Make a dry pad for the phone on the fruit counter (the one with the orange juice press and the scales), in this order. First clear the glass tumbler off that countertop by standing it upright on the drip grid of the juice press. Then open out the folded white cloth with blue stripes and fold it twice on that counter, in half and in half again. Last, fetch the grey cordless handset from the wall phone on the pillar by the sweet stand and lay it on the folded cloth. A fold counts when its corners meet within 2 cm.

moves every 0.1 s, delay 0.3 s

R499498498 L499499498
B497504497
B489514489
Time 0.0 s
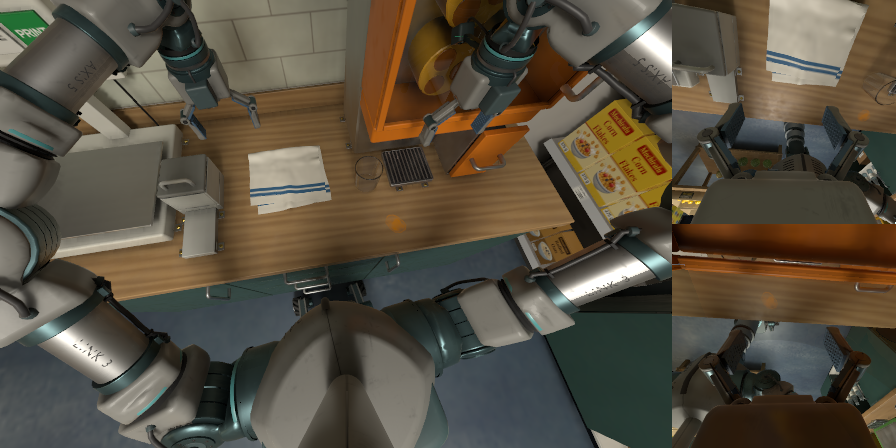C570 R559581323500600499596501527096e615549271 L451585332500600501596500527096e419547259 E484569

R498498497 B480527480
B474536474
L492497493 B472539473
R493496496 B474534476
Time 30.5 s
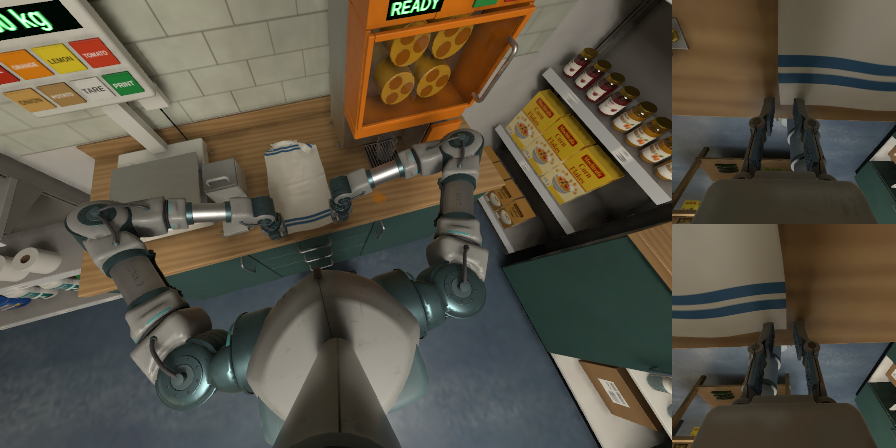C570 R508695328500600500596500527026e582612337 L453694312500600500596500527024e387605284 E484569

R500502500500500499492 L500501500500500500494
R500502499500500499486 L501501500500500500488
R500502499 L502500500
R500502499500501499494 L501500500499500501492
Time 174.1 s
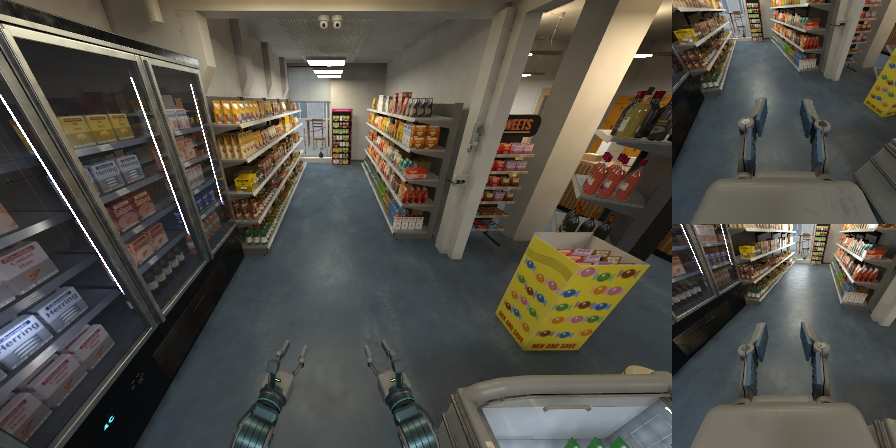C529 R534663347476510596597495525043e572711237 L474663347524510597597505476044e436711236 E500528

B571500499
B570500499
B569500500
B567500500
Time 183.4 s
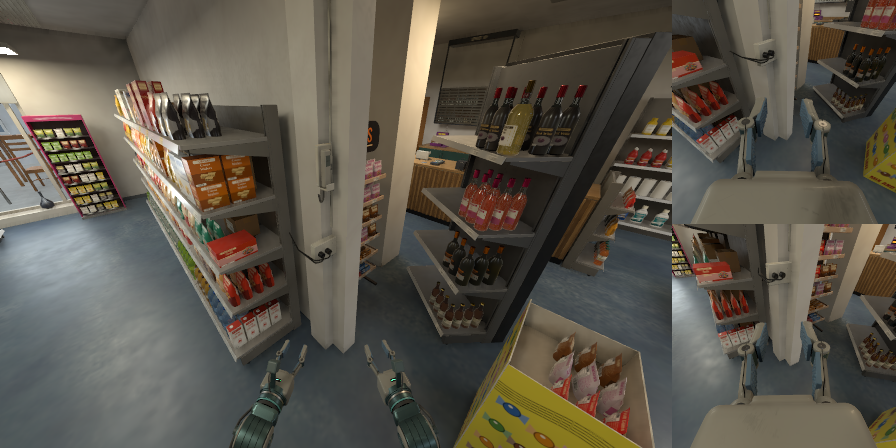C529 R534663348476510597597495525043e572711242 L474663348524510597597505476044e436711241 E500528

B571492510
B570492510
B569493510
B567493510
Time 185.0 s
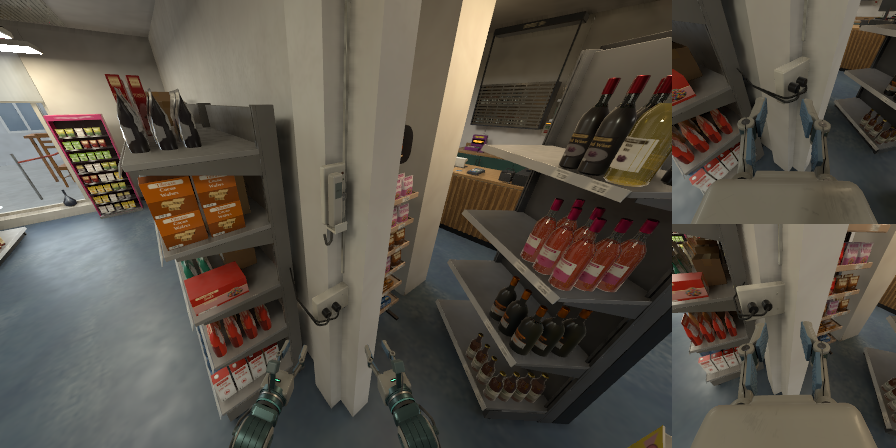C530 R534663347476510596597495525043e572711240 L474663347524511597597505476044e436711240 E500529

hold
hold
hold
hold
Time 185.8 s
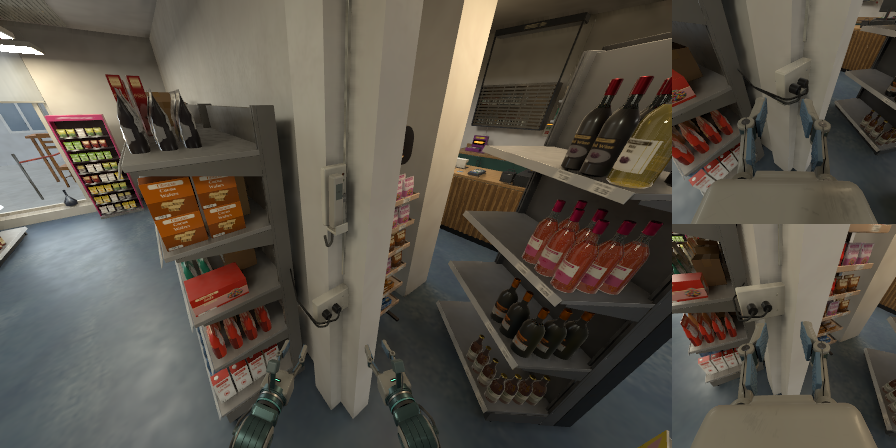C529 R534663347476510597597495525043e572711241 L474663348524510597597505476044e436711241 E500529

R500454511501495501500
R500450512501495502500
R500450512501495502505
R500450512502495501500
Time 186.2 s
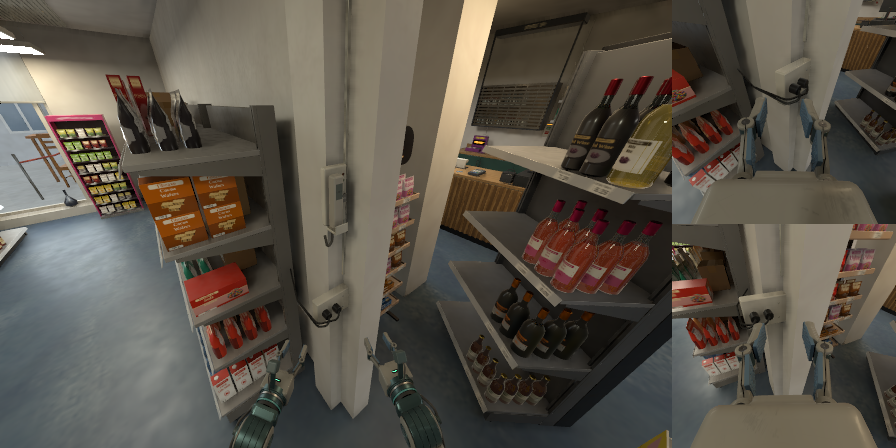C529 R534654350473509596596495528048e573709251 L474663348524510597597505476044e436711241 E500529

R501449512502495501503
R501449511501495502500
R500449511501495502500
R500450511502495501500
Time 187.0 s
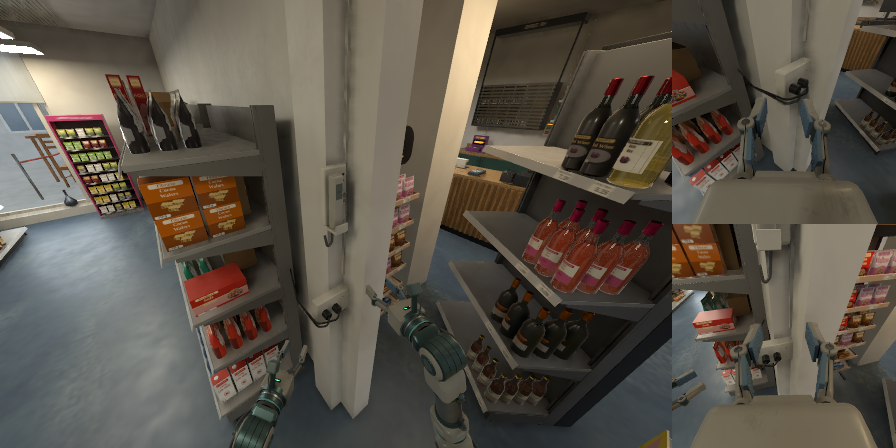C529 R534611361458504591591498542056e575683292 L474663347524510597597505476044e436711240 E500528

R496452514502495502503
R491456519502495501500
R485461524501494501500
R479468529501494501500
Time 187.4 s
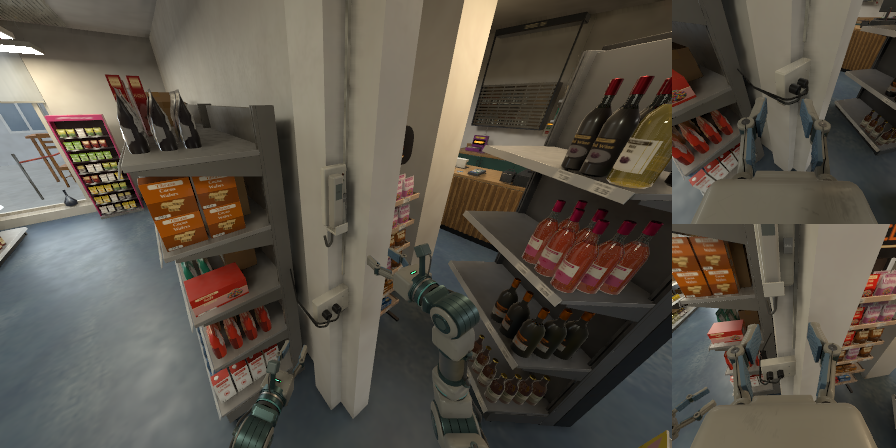C529 R534590367450502587587500550061e574665305 L474663347524510597597505476044e436711240 E500528

R476475530501494501500
R479482525501495500500
R484488517501497500500
R492494508
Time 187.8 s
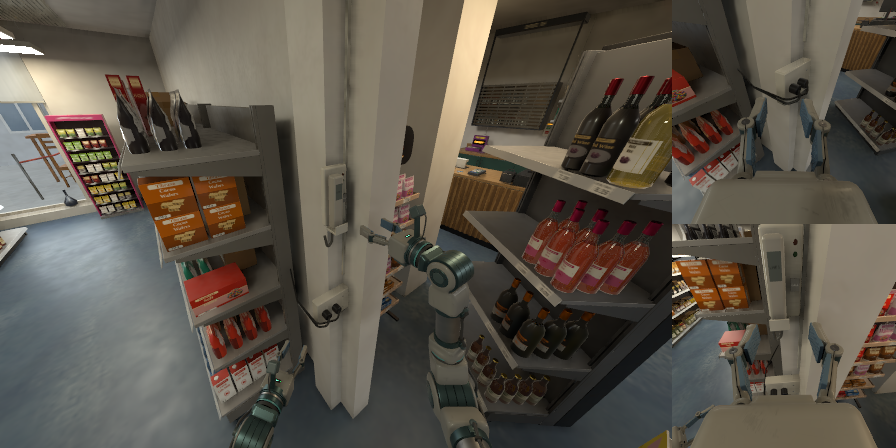C529 R528573378442501582582500558064e570648312 L474663347524510597597505476044e436711240 E500528

hold
hold
hold
hold
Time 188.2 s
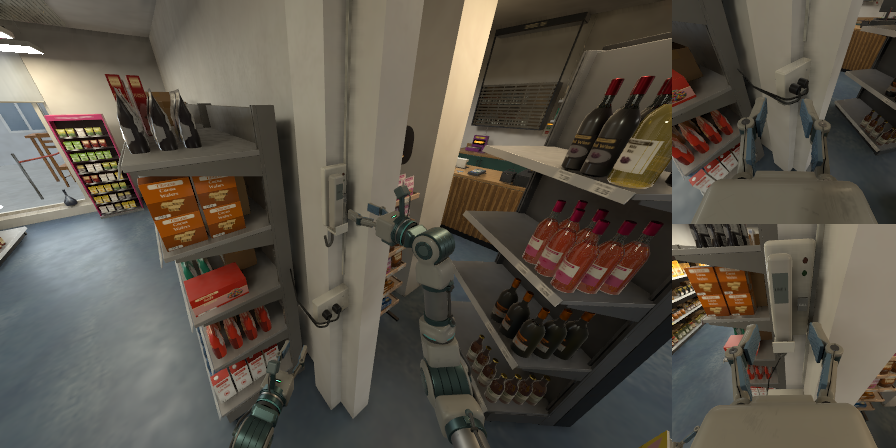C529 R521568387438500578578500562064e567640314 L474663347524510597597505476044e437711240 E500528

R493499507
R485499516
R478500523
R476500526
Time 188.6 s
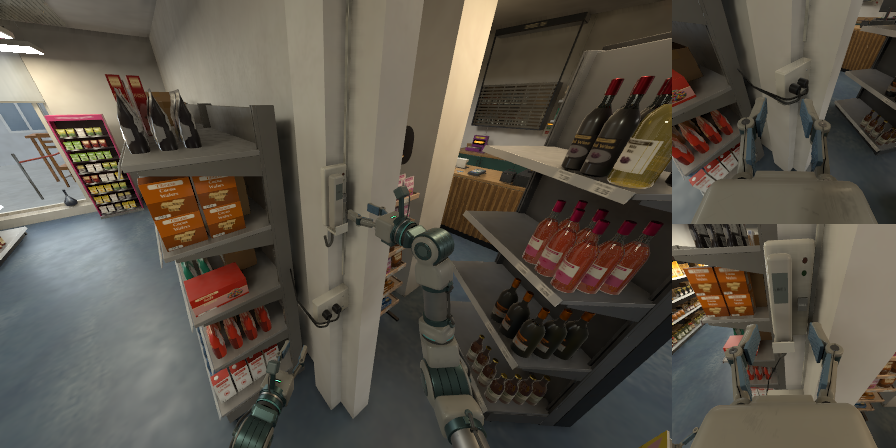C529 R521568387438500579579500562064e566640314 L474663347524510597597505476044e436711240 E500528

R478500524
R481499521
R485498518
R488498514
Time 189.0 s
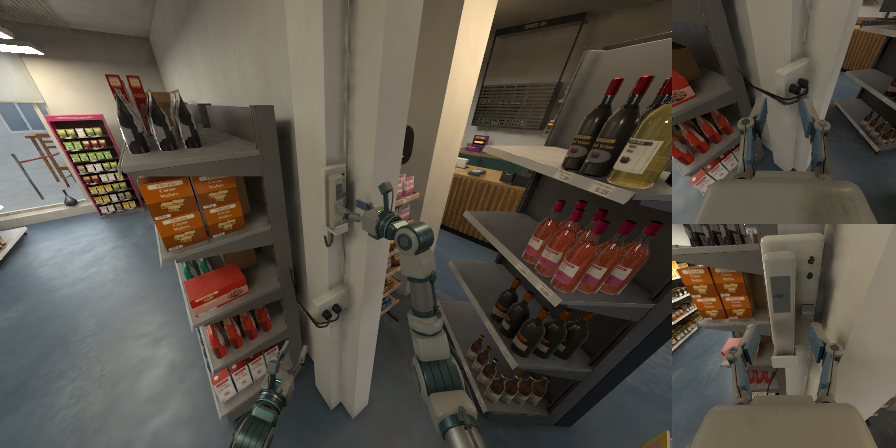C529 R512568396438500579579500562064e561636314 L474663347524510597597505476044e436711240 E500528

R493499507
hold
R501498499
R502498498500500500466
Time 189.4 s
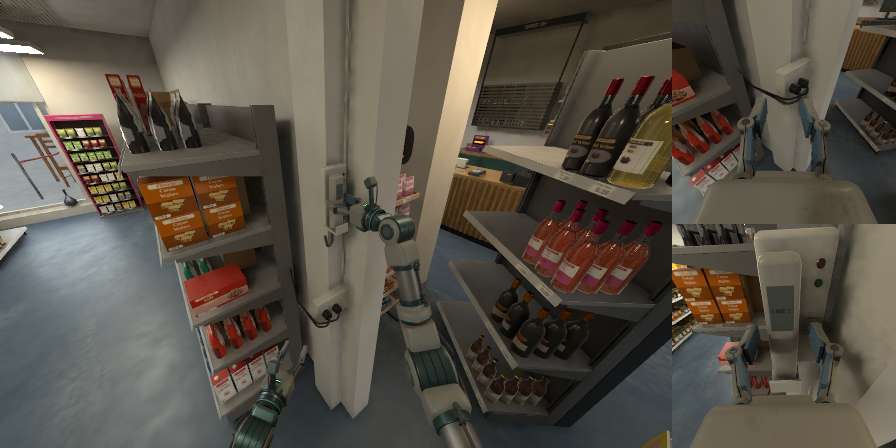C529 R505568405438500578578500562064e556630315 L474663347524510597597505476044e437711240 E500528

R501498498
hold
hold
hold
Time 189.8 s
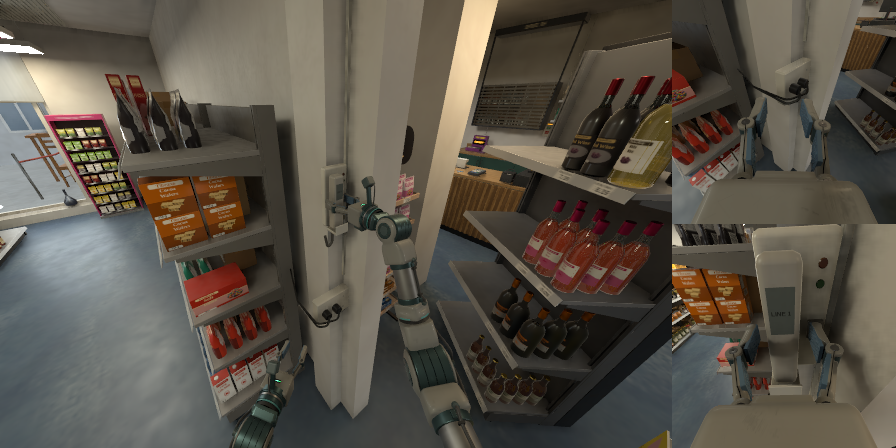C529 R505568406438500579579500562063e556629315 L474663347524510597597505476044e437711240 E500528

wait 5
R502498498
hold
hold
hold
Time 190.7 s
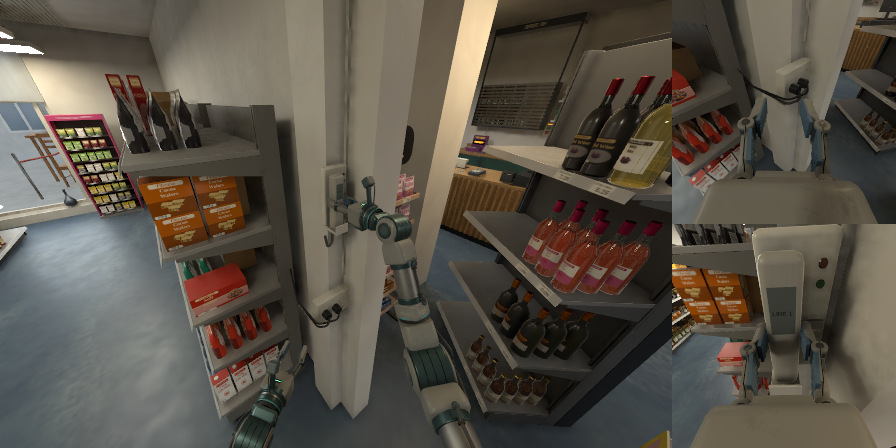C529 R505568406438500579579499562039e556629315 L474663347524510597597505476044e437711240 E500528

R501488498
R501478497
R501471496
R504472493
R514480480
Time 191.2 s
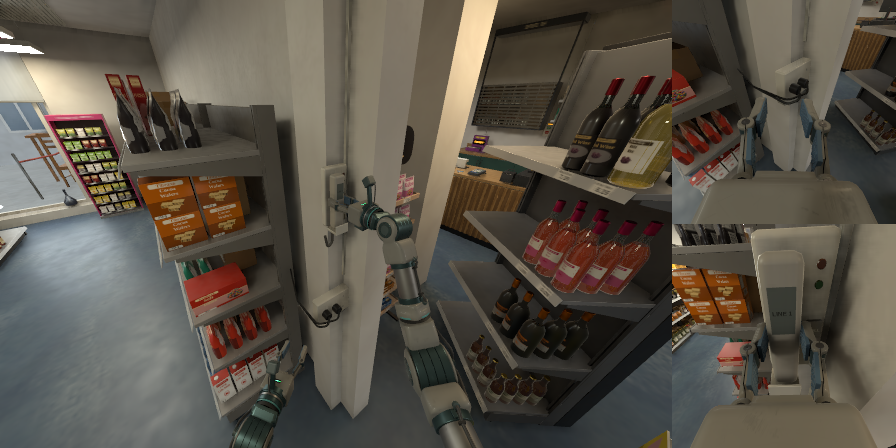C529 R505567406438500579579500562039e556628315 L474663347524510597597505476044e437711240 E500528

R526491466
R532499460500500501500
R532505459500500501500e518528500
R527517462500502500500e514535498
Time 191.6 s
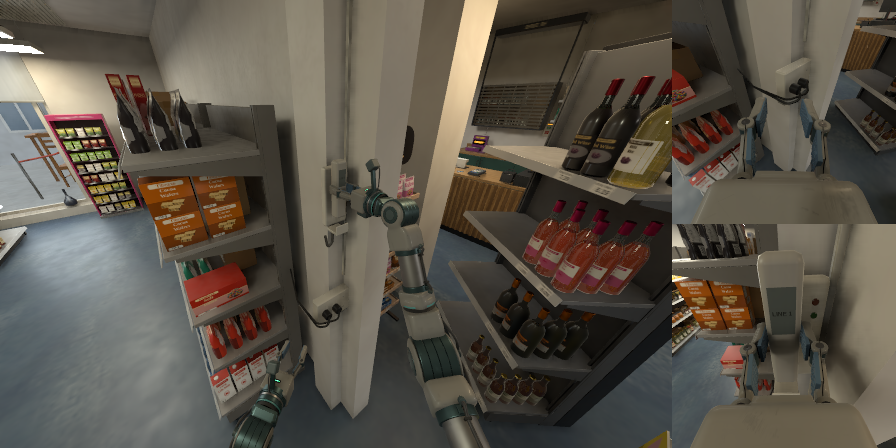C529 R508557402438500579579499562039e558621315 L474663347524510597597505476044e437711240 E500528

R521529466500504499500
R514539474500506499500
R509545479500506500500
R506548481499506500500
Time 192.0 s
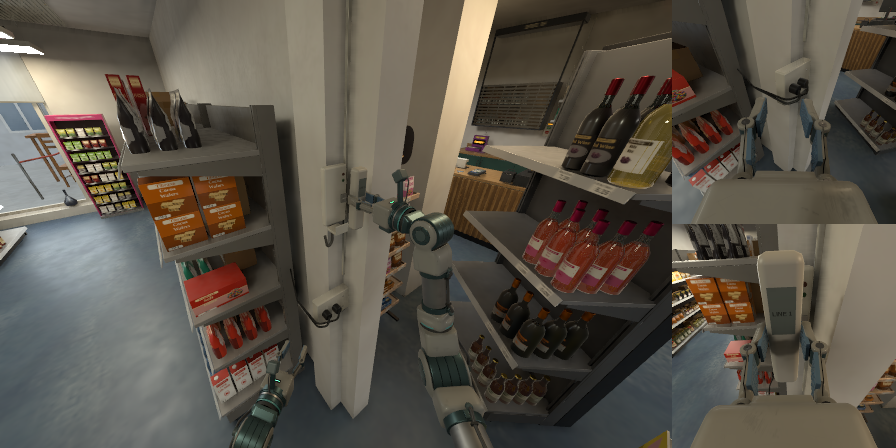C529 R520560385440499580580500560039e565634315 L474663347524510597597505476044e436711240 E500528

R505548481499507500500
R505548481500507500500
R506548481500507499500
R506548482500506499500e502546471
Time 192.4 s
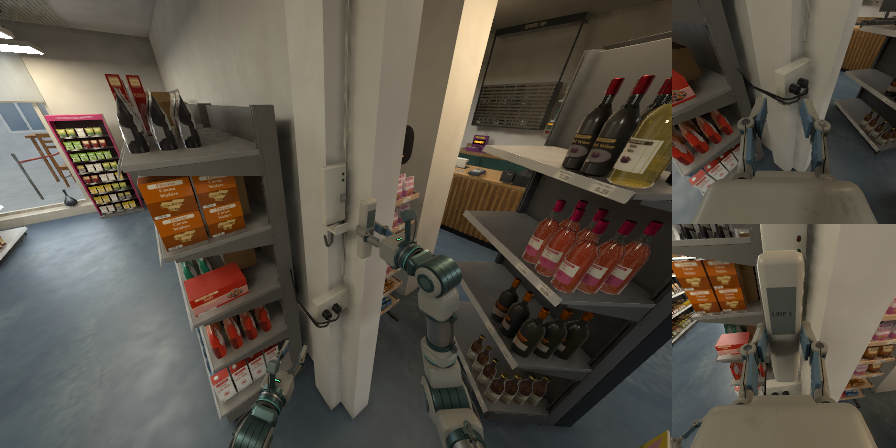C529 R525579376448499585585500552039e569654310 L474663347524510597597505476044e436711240 E500528

R506548482500506500500
R506549481500507500500
R506549481500507500500
R506548481499507500500
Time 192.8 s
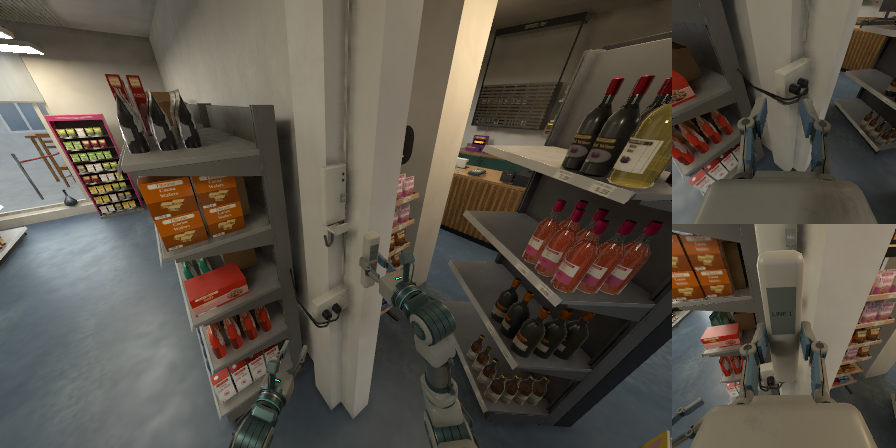C529 R528600368457499590590500543039e571675300 L474663347524510597597505476044e436711240 E500529

R506548481499507500500
R507548481500507500500
R506548481500507500500
R506547482500507500500
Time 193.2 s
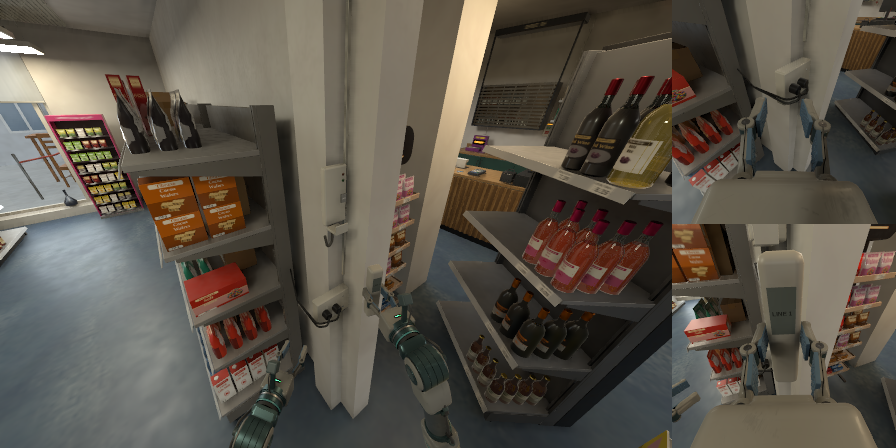C529 R531622361467500594594500533039e571693282 L474663347524510597597505476044e436711240 E500528

R506544483500507500500
R505535485500505500500
R503524489500503500500
R502512494500502500500
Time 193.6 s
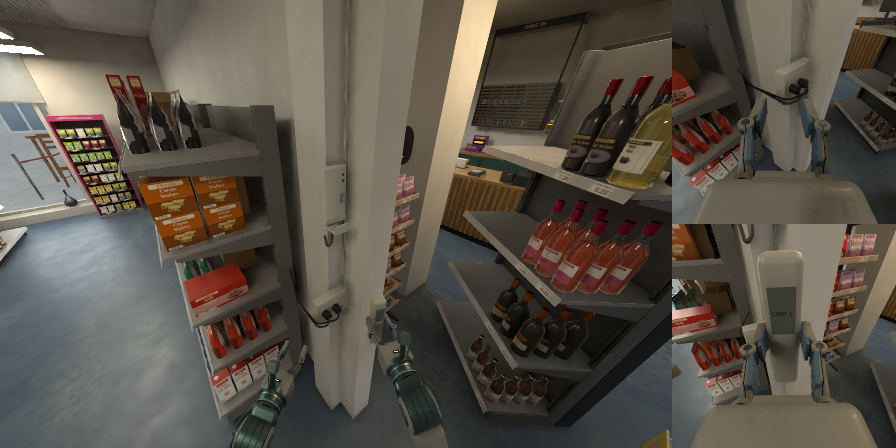C529 R534643353477500597597500523039e571707259 L474663347524510597597505476044e436711240 E500528

hold
hold
hold
hold
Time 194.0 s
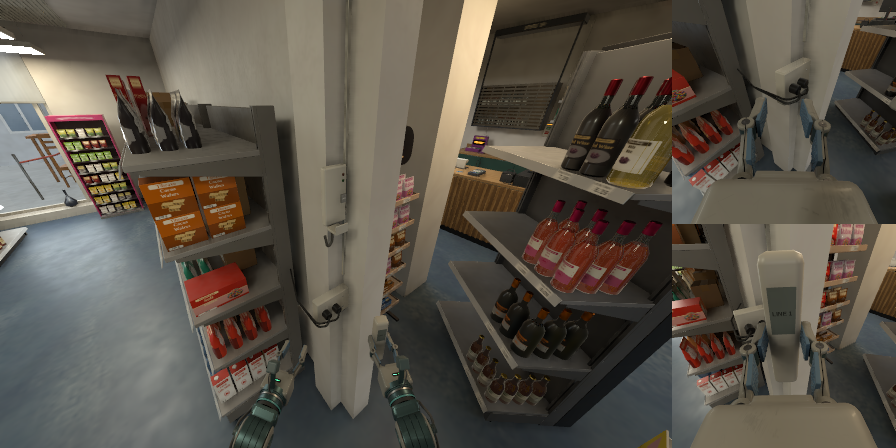C529 R536655349482500598598500518039e569711244 L474663348524510597597505476044e436711241 E500528

hold
R499499500
hold
hold
hold
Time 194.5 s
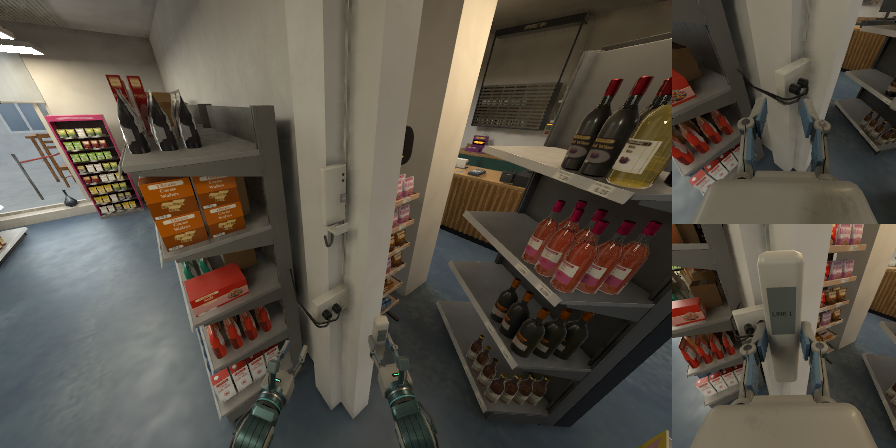C529 R536655349483500598598500517039e569711243 L474663348524510597597505476044e436711241 E500528

B499500499
B497499496
B493498493
B488498489
B484497484
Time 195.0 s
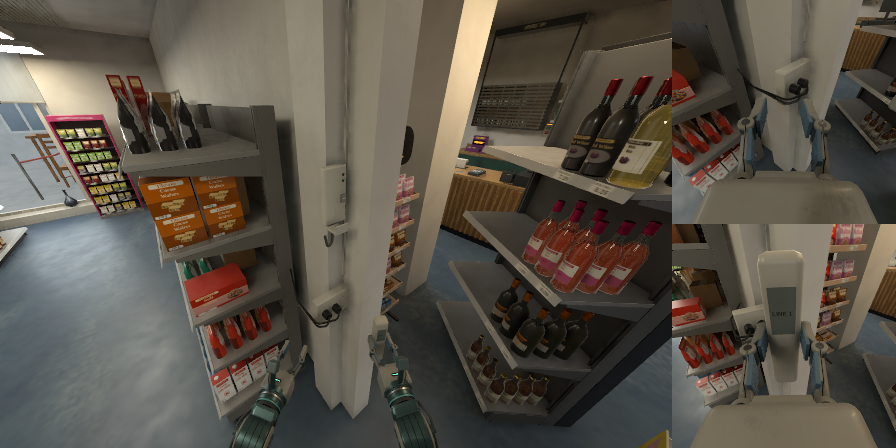C529 R536655349483500598598500517039e569711243 L474663347524510597597505476044e436711240 E500528

B480496480
B476495476
B472495473
B468494469
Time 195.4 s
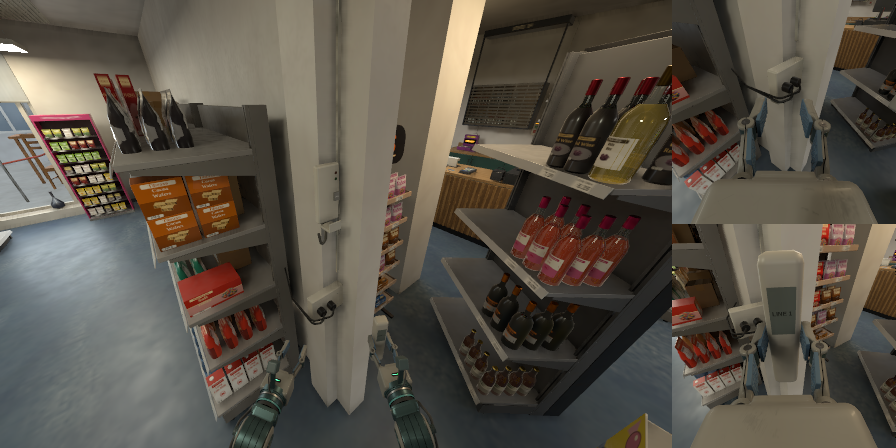C529 R536655349483500598598500517039e569711243 L474663347524510597597505476044e437711240 E500529

B464494465
B461494462
B458493458
B455492455
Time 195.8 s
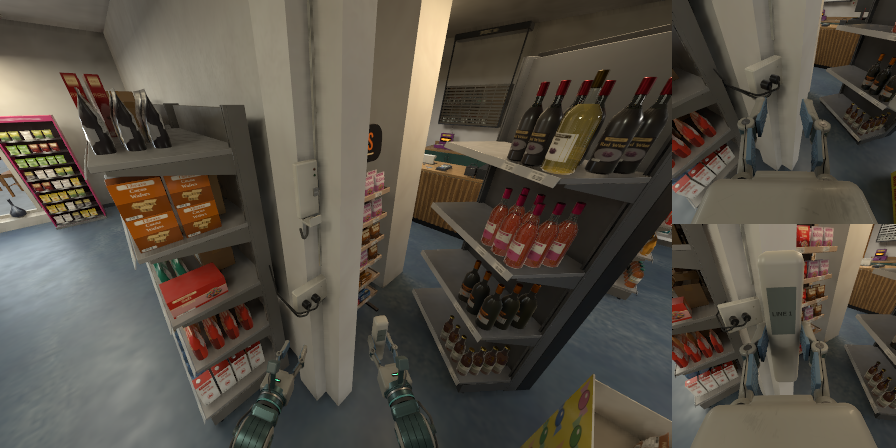C530 R536655349483500598598500517039e569711243 L474663347524510597597505476044e437711240 E500529

B451492452
B448492449
B445491446
B442491443
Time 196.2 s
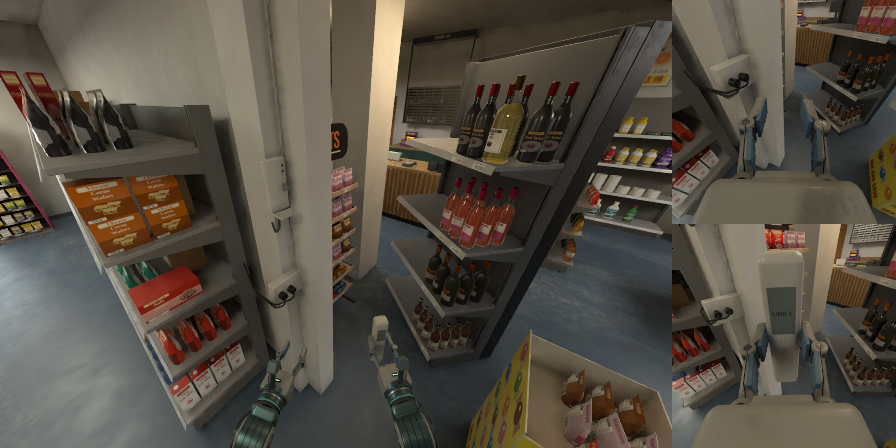C529 R536655349482500598598500518039e569711243 L474663347524510597597505476044e437711240 E500529

B440491441
B438491439
B435490436
B433490434
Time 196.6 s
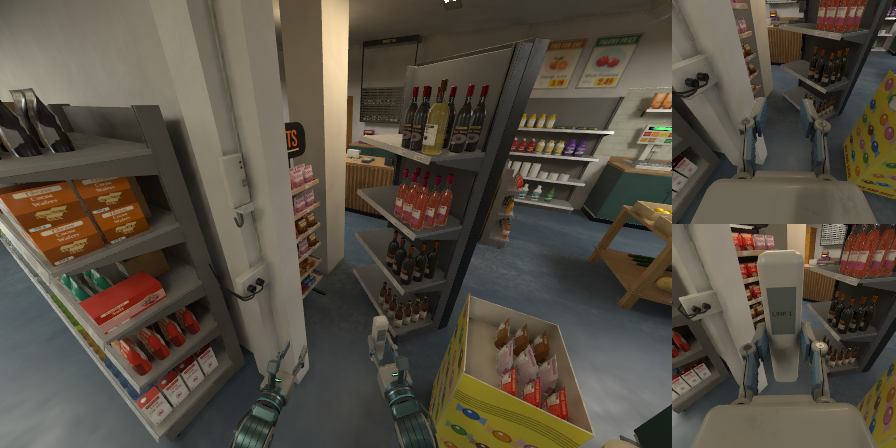C529 R536655349482500598598500518039e569711243 L474663347524510597597505476044e436711240 E500529

B432490433
B430490431
B428490430
B428490429
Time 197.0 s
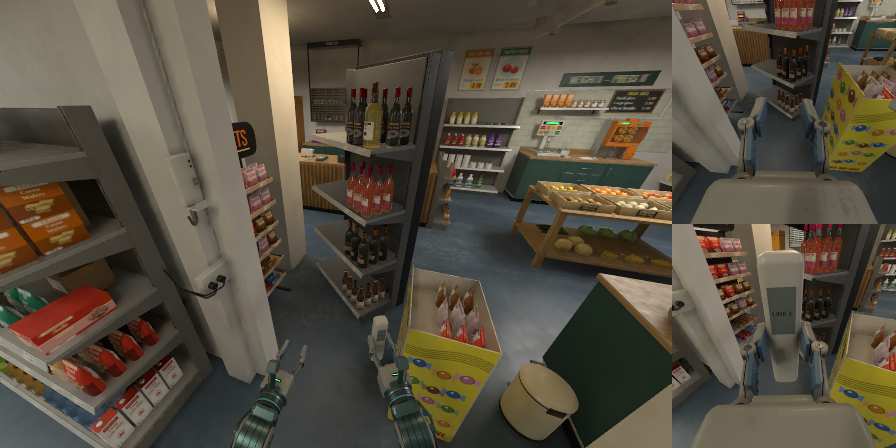C529 R536655349482500598598500518039e568711243 L473663347524510597597505476044e436711240 E500529

B427490428
B426490428
B425489427
B426489427
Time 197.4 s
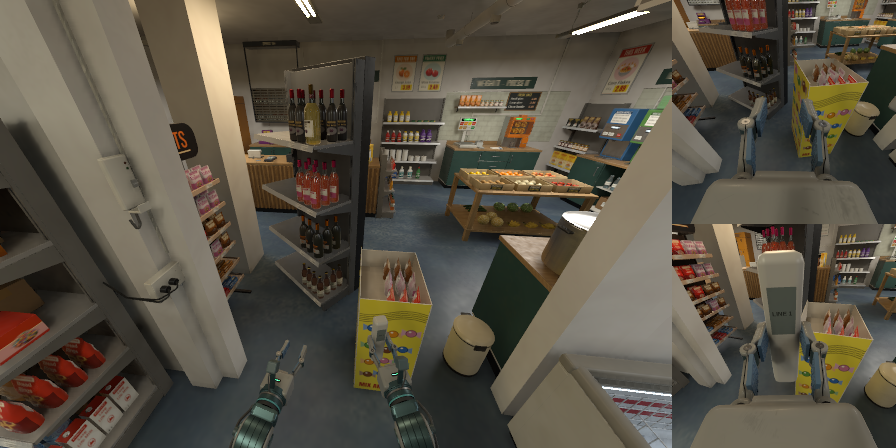C529 R535655349482500598598501518039e568711244 L473663348524510597597505476044e435711240 E500529

B426490427
B426490427
B426490427
B427490428
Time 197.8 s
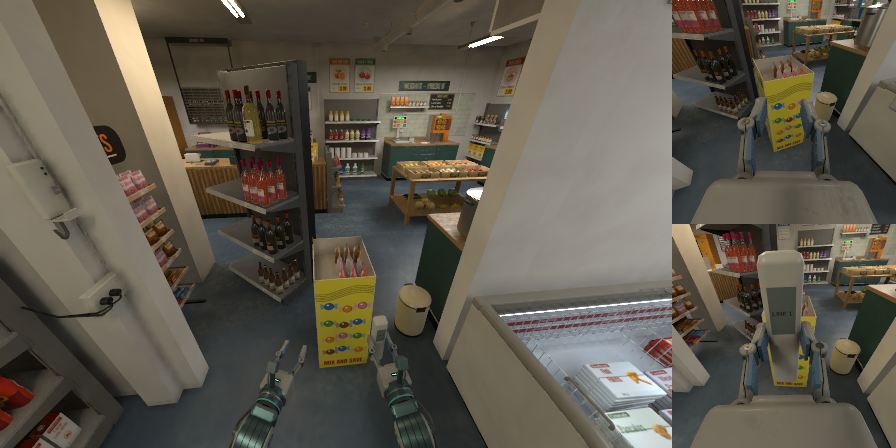C529 R535655349482500598598500518039e568711244 L473663348524510597597505476044e435711241 E500529

B427490429
B429490431
B431490432
B432490433
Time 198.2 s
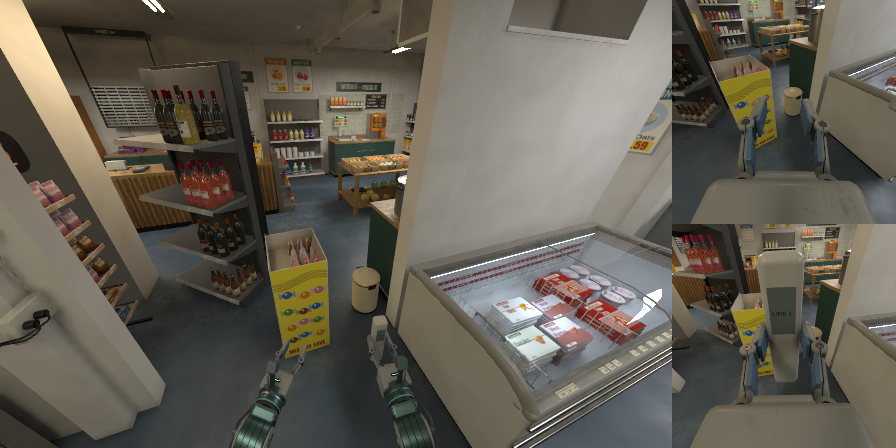C529 R535655349482500598598501518039e567711244 L473663348523510597597505476044e435711240 E500529

B433490434
B436490437
B438491439
R498498500 B441491442
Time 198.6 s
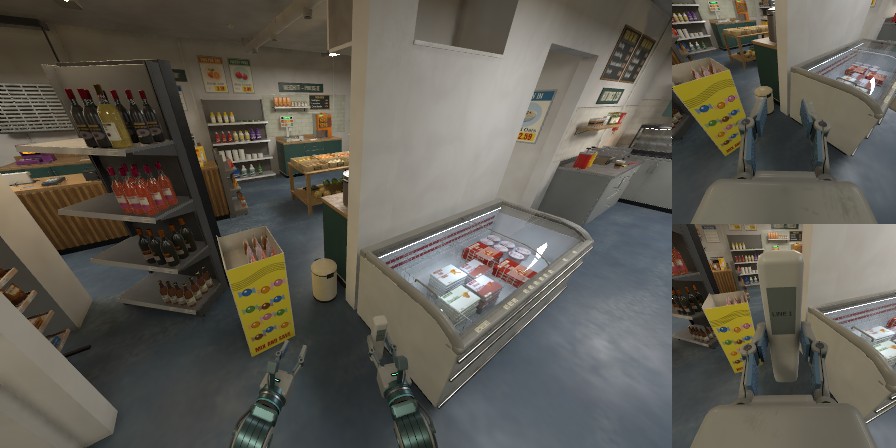C529 R535655349482500598598500518039e568711244 L473663348523510597597505476044e435711240 E500528

B443491444
B446492446
B449492449
B452492453
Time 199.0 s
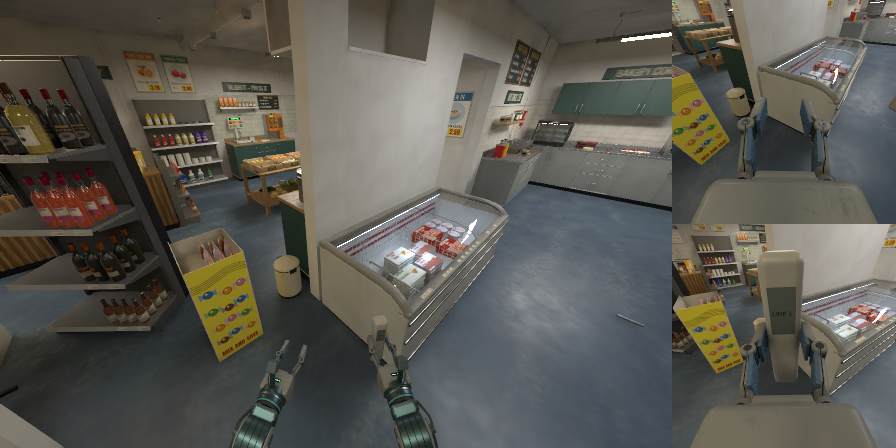C529 R535655349482500598598500518039e567711244 L473663348523510597597505476044e435711241 E500528

B454492456
B458493459
B462493462
B466494466
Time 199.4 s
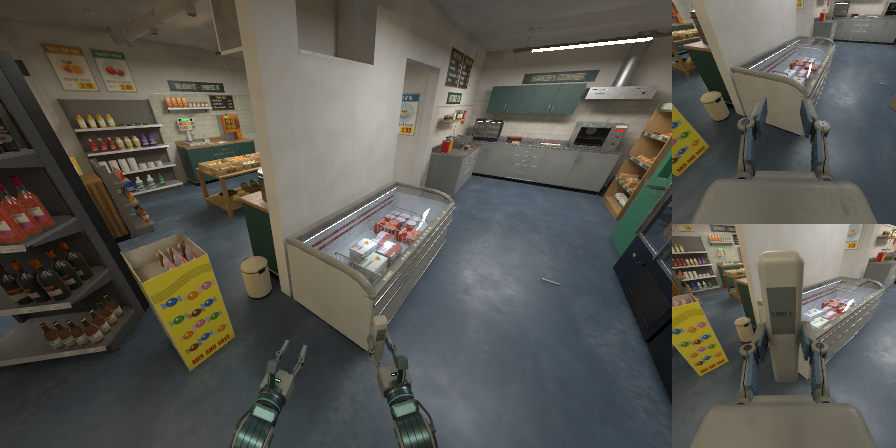C529 R535655349482500598598500518039e568711244 L473663348524510597597505476044e436711241 E500528

B469495470
B473496473
B477496477
B481496481
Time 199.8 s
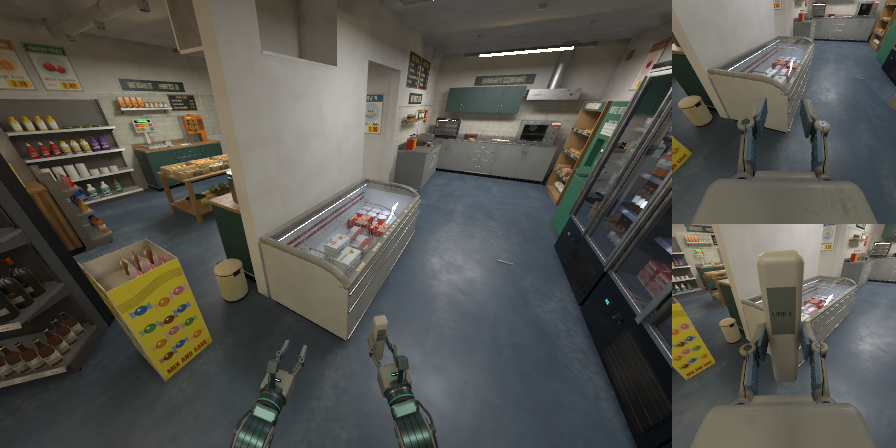C529 R535655349482500598598500518039e568711244 L473663348524510597597505476044e436711241 E500528

B485497485
B489498489
B493499493
hold
